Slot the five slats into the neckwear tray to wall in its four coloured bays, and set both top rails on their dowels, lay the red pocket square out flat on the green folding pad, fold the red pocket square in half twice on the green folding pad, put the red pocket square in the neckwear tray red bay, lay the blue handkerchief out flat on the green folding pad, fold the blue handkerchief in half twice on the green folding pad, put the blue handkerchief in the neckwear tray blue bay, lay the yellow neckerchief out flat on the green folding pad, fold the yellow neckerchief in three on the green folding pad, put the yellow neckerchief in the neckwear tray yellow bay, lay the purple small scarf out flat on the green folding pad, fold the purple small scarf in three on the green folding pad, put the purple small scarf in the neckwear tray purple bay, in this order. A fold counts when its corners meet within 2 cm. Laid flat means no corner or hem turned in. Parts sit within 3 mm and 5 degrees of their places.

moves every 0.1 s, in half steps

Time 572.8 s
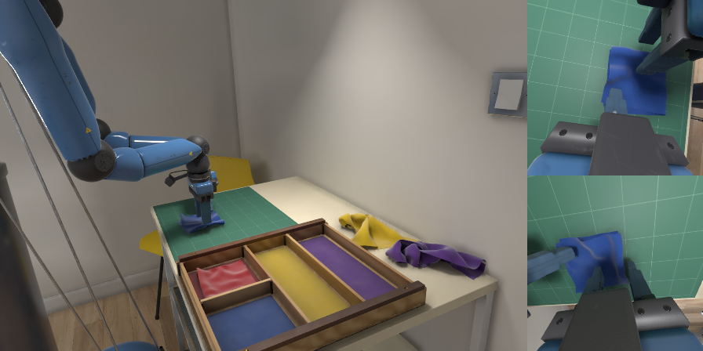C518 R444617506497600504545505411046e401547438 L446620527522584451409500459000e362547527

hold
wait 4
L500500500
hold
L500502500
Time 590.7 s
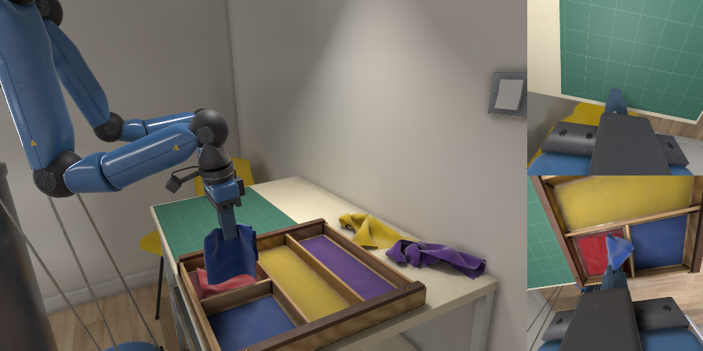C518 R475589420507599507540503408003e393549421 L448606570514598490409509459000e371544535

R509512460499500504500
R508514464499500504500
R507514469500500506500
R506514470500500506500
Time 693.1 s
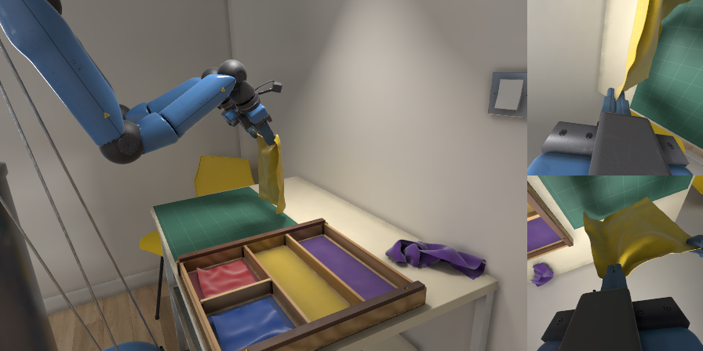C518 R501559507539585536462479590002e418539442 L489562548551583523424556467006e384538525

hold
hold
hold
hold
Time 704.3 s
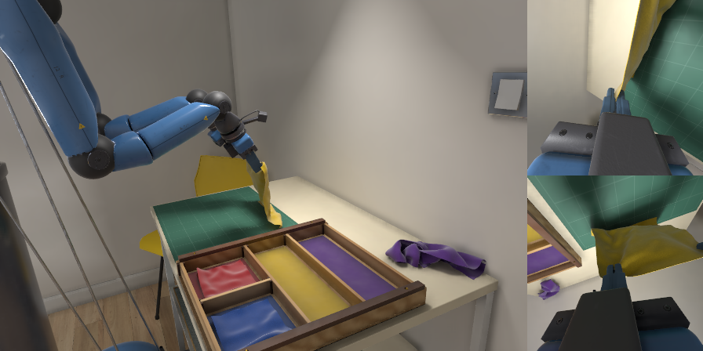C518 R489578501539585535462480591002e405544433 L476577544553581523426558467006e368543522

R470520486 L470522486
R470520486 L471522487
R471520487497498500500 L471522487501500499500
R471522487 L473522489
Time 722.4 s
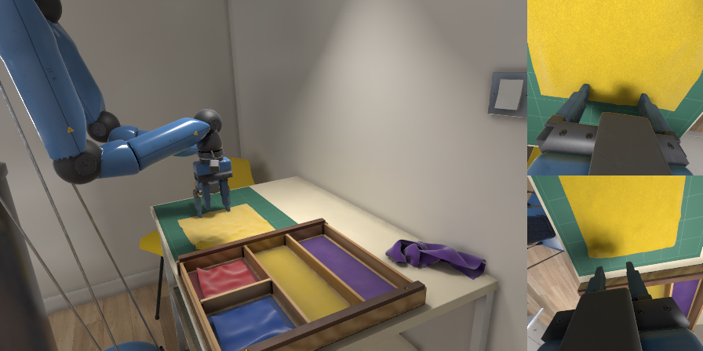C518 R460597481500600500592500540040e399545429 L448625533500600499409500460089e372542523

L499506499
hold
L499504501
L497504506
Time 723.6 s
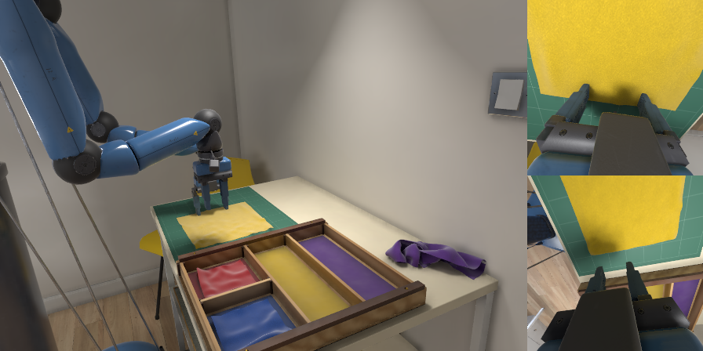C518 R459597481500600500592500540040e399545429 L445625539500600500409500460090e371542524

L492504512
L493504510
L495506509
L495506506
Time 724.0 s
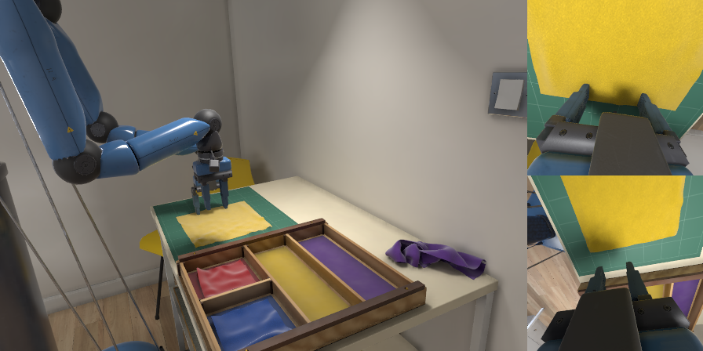C518 R459597481500600500592500540040e399545429 L445625541500600500409500460090e370543525

L496504504
hold
hold
hold
L500494500
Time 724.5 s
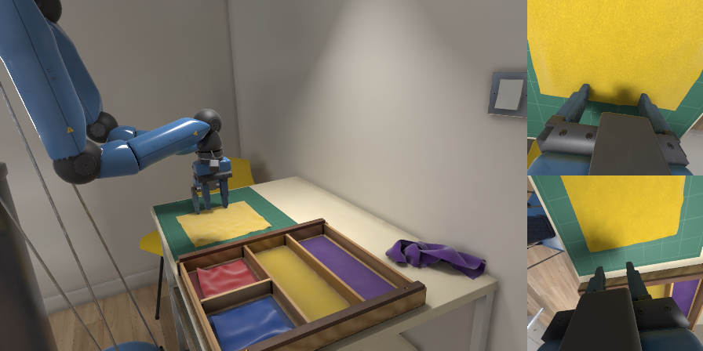C518 R459597481500600500592500540040e399545429 L444624541500600500409500460090e370543525

L497486500500500500490
L496470499500500500490
L491454498500500500460
L484440494500500500460
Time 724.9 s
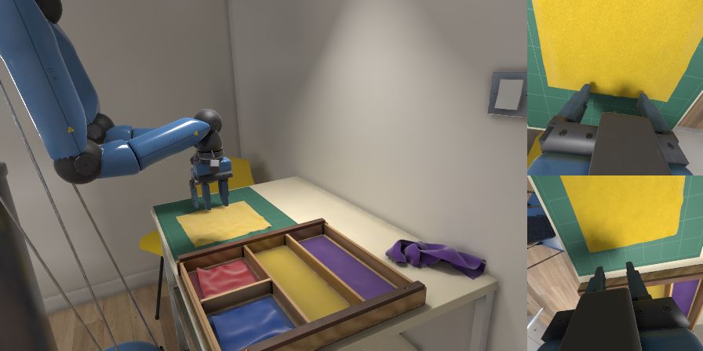C518 R460597481500600500592500540040e399545429 L444618541500600500409500460086e367543524

L477432490500498500460
L468426487499496501461
L467426486
L474442487500498500500
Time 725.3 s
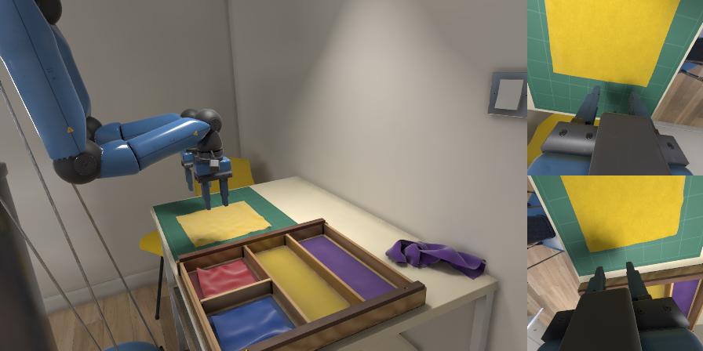C518 R460597481500600500592500540040e399545429 L437601538500600500409500458046e359545522

L484464491
L493484496
hold
L500500500
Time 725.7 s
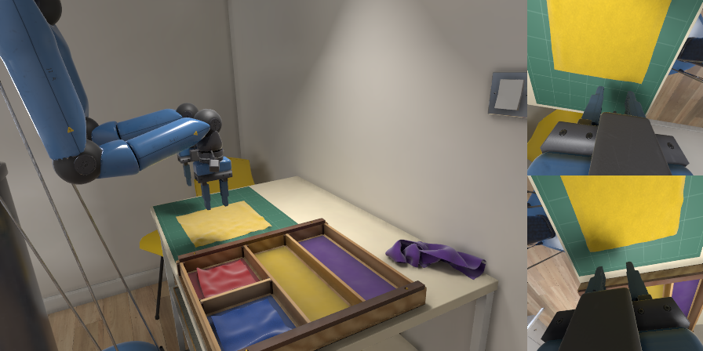C518 R460597481500600500592500540040e399545429 L435598537500600500410500457041e357545522

hold
hold
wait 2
R493510502
R487522505
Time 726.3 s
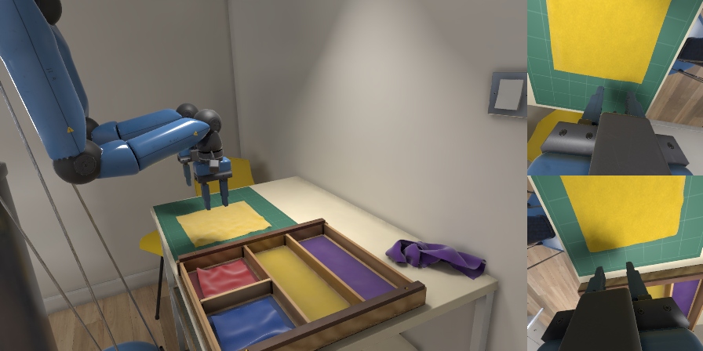C518 R459597481500600500592500540040e399545429 L435598537500600500410500457041e357545522

R480532507500498500500
R473538508
R472546510501498499500
R472550510501498499500
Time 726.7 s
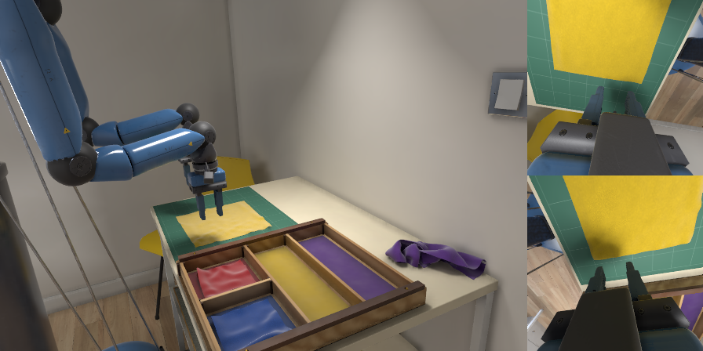C518 R454606483500600500591500541040e397545428 L435598537500600500410500457041e357545522

R471548508500498500500
R475544507500498500500
R483538506
R489532503
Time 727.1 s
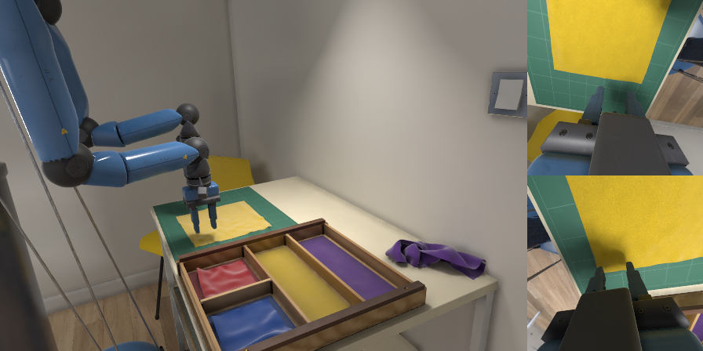C518 R449615484500600500591500542040e395546427 L435598537500600500410500457041e357545522

R494526503
R496524502
R499520501
R499516501
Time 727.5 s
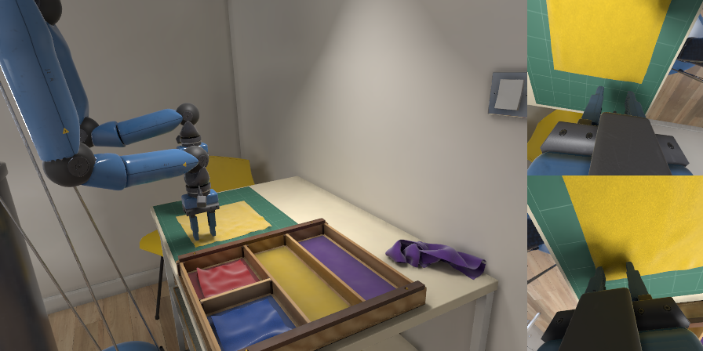C518 R448622485500600500591500543040e395546427 L435598537500600500410500457041e357545522

R499512501500498500500
R499508499
hold
hold
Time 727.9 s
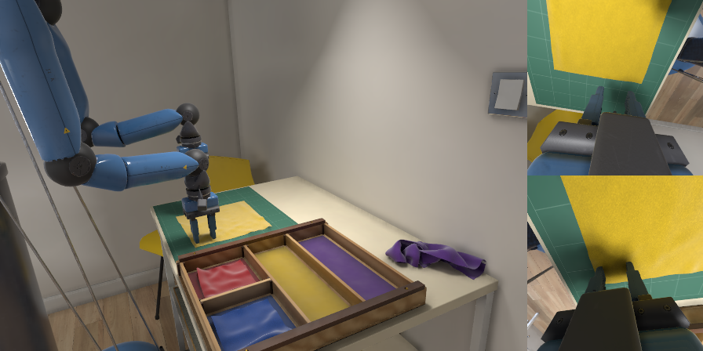C518 R447624485500600500590500543040e396545428 L435598537500600500410500457041e357545522

R500500500
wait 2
R500502500
hold
R500502500
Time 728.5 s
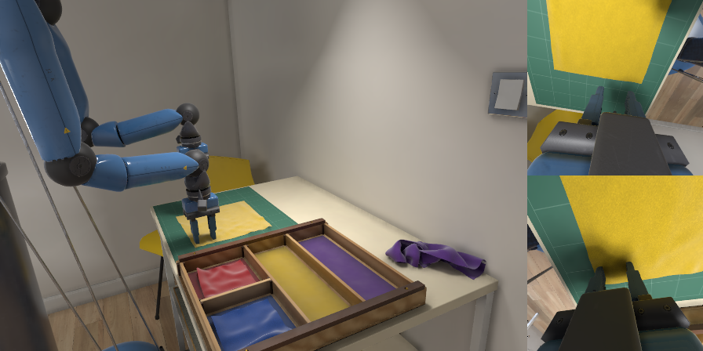C518 R448624485500600500590500543040e396545428 L435598537500600500410500457041e357545522

R500504500
R500504500
R499504499
R497504497
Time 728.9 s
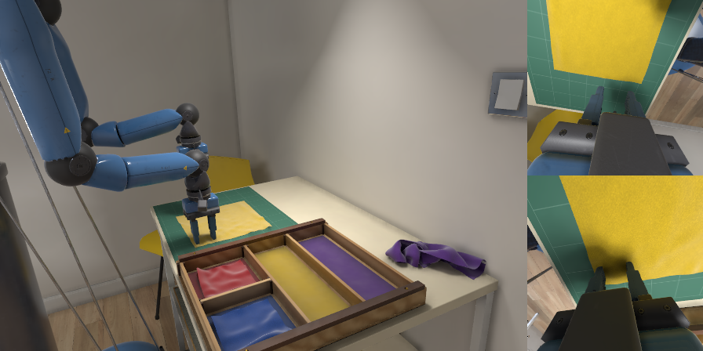C518 R448624485500600500590500543040e396545428 L435598537500600500410500457041e357545522

R494504497
R490504496
R487504494
R485504492
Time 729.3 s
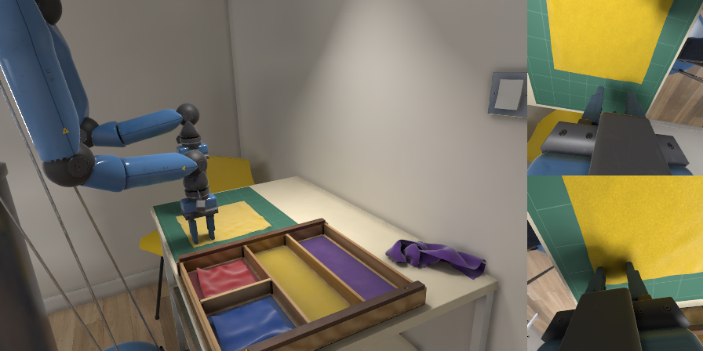C518 R447624485500600500590500543039e395546427 L435598537500600500410500457041e357545522

R485504492
R485504492
R485504492
R487504494
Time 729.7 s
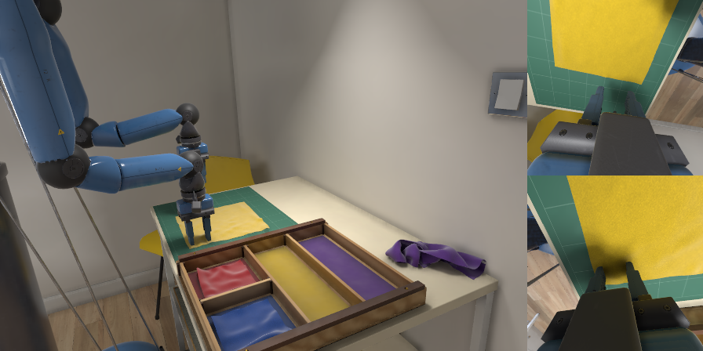C518 R444624484500600500590500543039e393546425 L435598537500600500410500457041e357545522

R491504495
hold
hold
hold
R499494499
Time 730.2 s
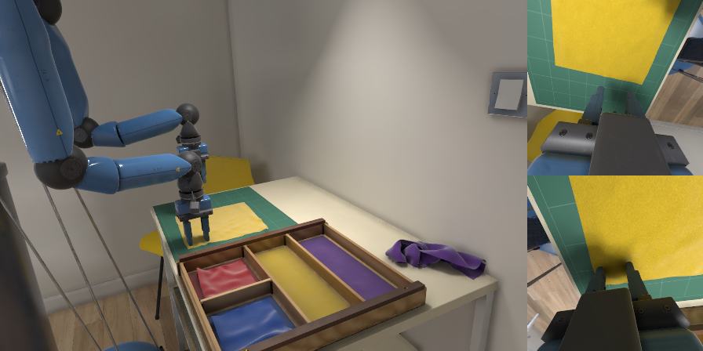C518 R443624483500600500590500543039e393546424 L435598537500600500410500457041e357545522

R497488497
R499476499
R501466501
R510456504500502500500
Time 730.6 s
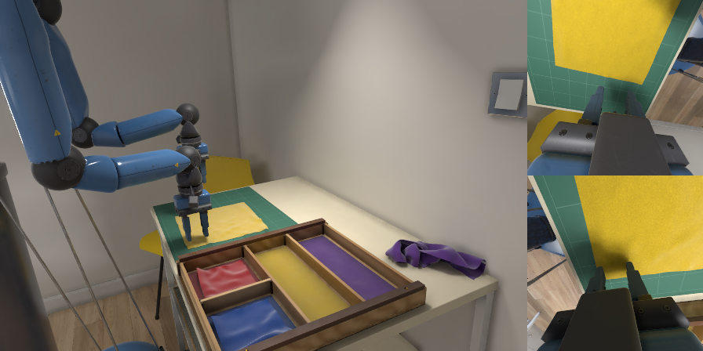C518 R443620483500600500590500543040e392546423 L435598537500600500410500457041e357545522

R520446508
R527438511500502500500
R532436513500504500500
R532442513
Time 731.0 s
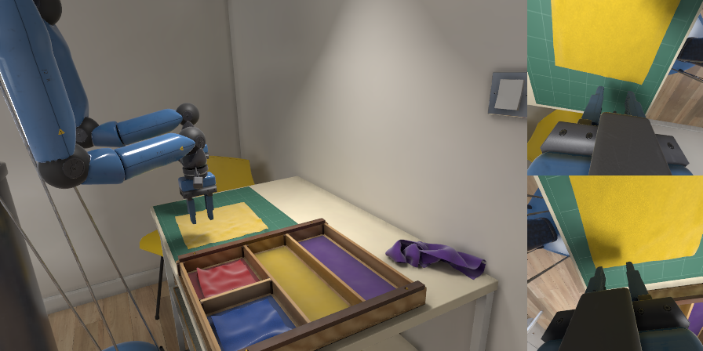C518 R448606485501600500591499541040e394546426 L435598537500600500410500457041e357545522

R526452513
R519462509499502501500
R513472504
R509486502
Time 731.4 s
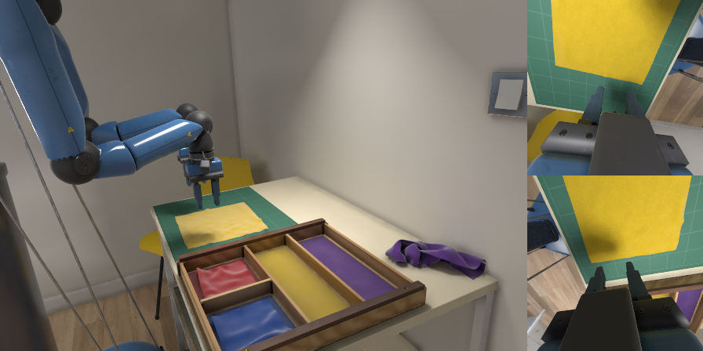C518 R453598487500600500592500540040e398545430 L435598537500600500410500457041e357545522

hold
R499500499
hold
hold
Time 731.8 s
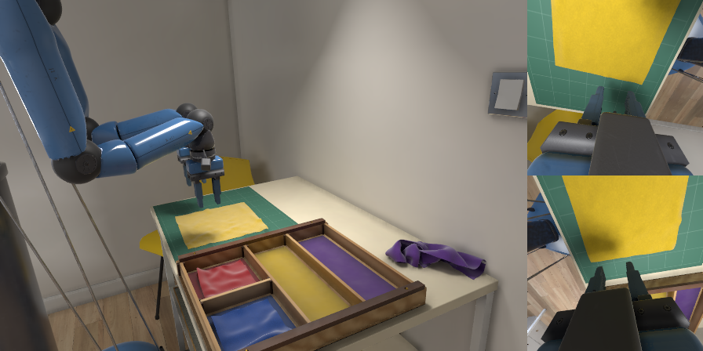C518 R453597487500600500592500540040e398545430 L435598537500600500410500457041e357545522

hold
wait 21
R500504500 L500504500
R500516500e499516499 L500516500e501516501
R500530500e499534499 L500530500e501534501
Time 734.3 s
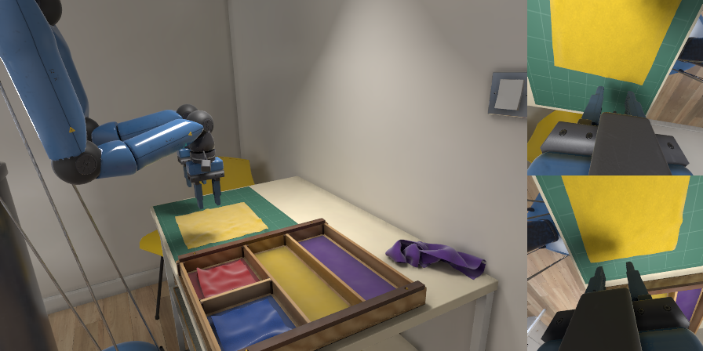C518 R453599487500600500592500540040e398546430 L435599537500600500410500457041e357546522

R500544500e499542499 L500542500e500542500
R501552501e499542499 L500552500e500540500
R500546500e499540499 L500548500e500540500
R500538500e499540499 L500538500e500540500
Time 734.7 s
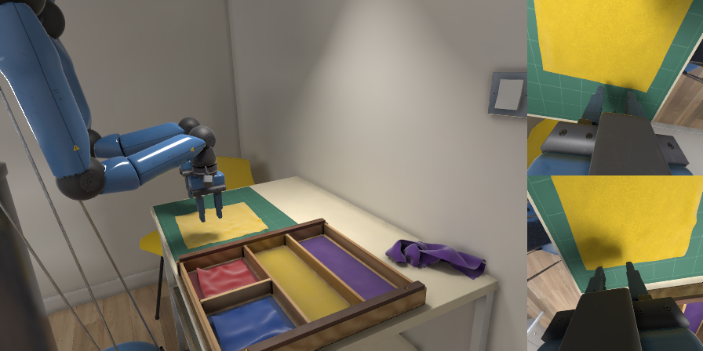C518 R453609487500600500592500540040e398555430 L435610537500600500410500457041e357556522

R500538500e499540499 L500536500e501540501
R500540500e499540499 L499540499e500540500
R500532500e499540499 L500534500e500540500
R500518500e500534500 L500520500e501534501
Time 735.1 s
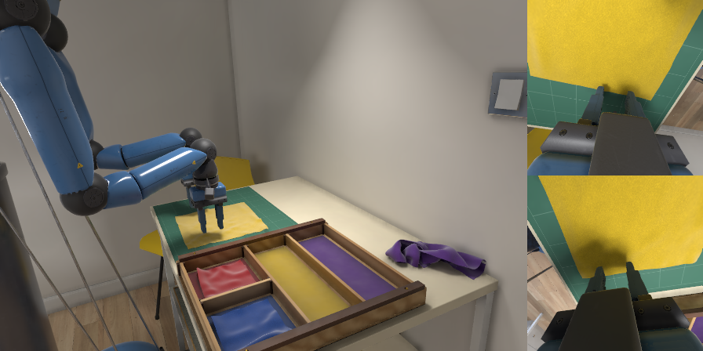C518 R453618487500600500592500540040e398564430 L435618537500600500410500457041e357564522

hold
hold
hold
R499502499
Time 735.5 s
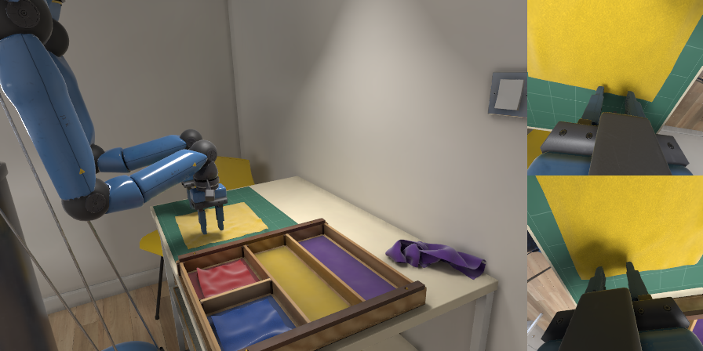C518 R453618487500600500592500540040e398566430 L435619537500600500410500457041e357566522

hold
R500502500 L499502499
R500506500 L499504499
R501510499501502499500 L500508494500502500500
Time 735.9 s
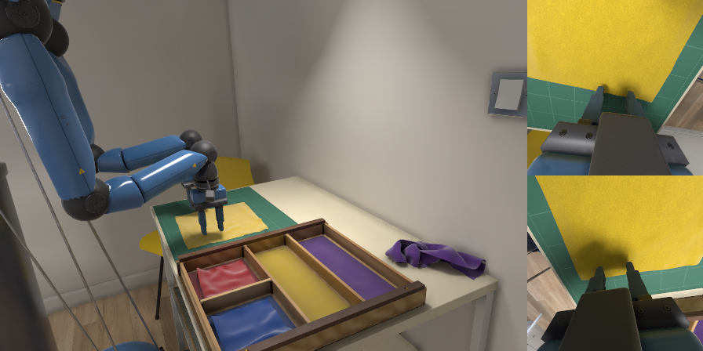C518 R453619487500600500592500540040e398566430 L435619537500600500410500457041e357566522

R503514497501504499500 L500514492500506500500
R503516497500504500500 L500516492500506500500
R503516497501504501500 L501516490500506500500
R501514499 L500514492500506500500
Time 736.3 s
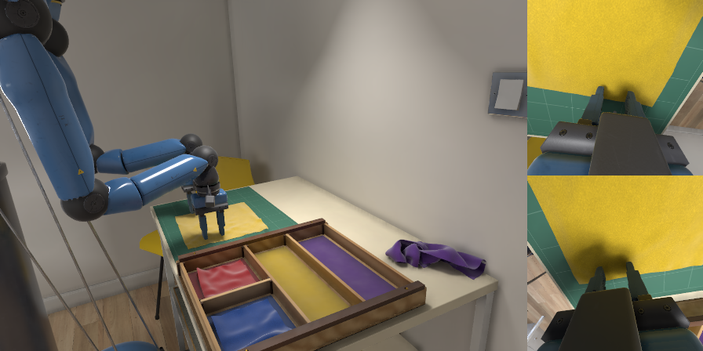C518 R454622487500600501593500537040e398566429 L435623535500600500408500461041e357567522

R501510499500502500500 L500510494
L500506497
R500502500
hold
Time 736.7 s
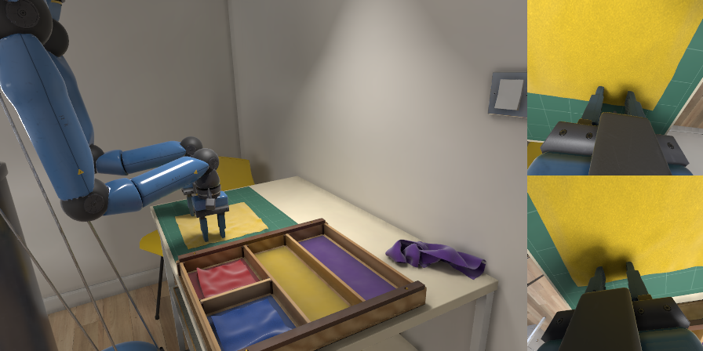C518 R454624486500600501593500536040e398566429 L435624534500600500407500463041e356567521

hold
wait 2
R500502500 L499502499
R500504500 L499506499
R500506500 L500506500
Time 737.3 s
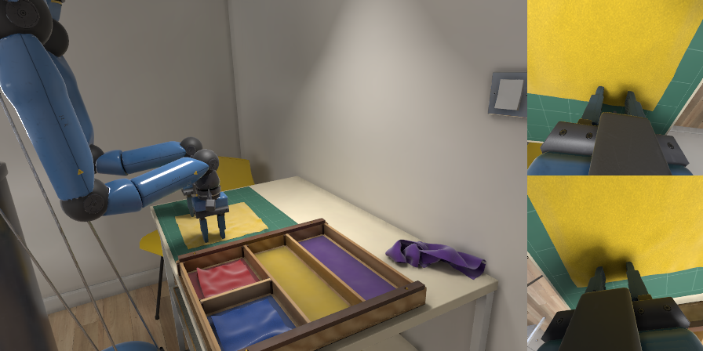C518 R454624486500600501593500536040e398566429 L435624534500600500407500462041e356567521

R500506500 L500506500
hold
hold
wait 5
R500506500500500500494 L500506500499500501493
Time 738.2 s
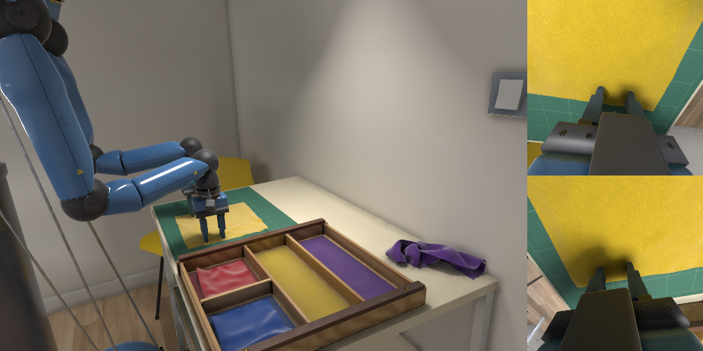C518 R454624486500600500593500536040e398566430 L435625534500600500407500462041e356567521

hold
hold
L500506500500502500504
hold
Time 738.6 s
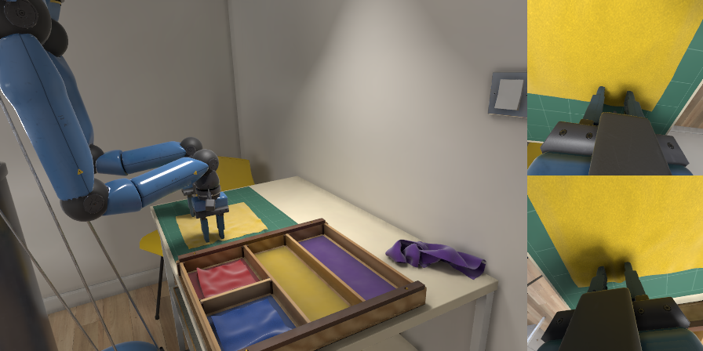C518 R454624486500600500593500536034e398566430 L435625534500600500407500463034e356567521

hold
R500504500500500500493 L500504500499500501493
hold
R500506500 L500506500
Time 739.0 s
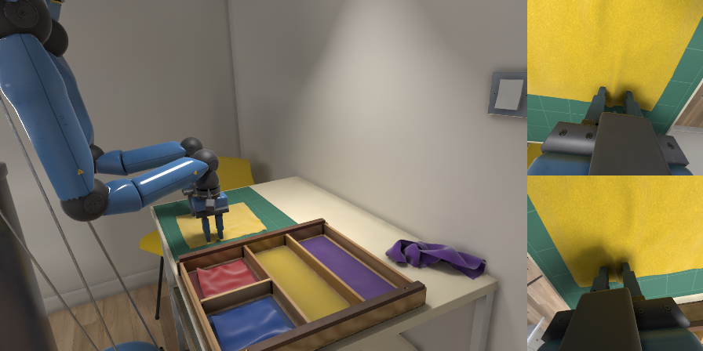C518 R454624486500600500593500536027e398566430 L435625534500600500407500463034e357567521

L500506500500500500504
hold
hold
R500506500501500501494 L499506501499500501494
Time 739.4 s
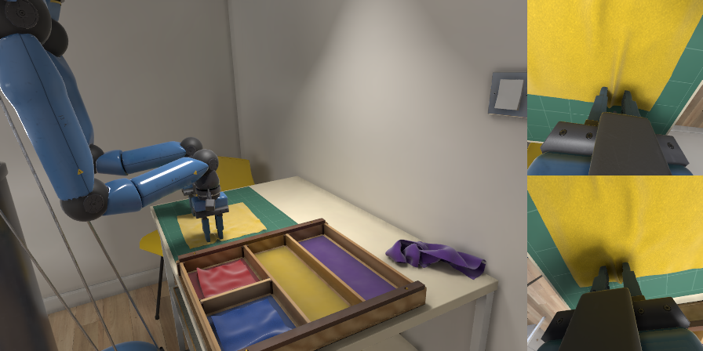C518 R454624486500600500593500536027e398566430 L435625534500600500407500463028e357566521

hold
L500506500500498500493
L500506500500498500504
R500504500
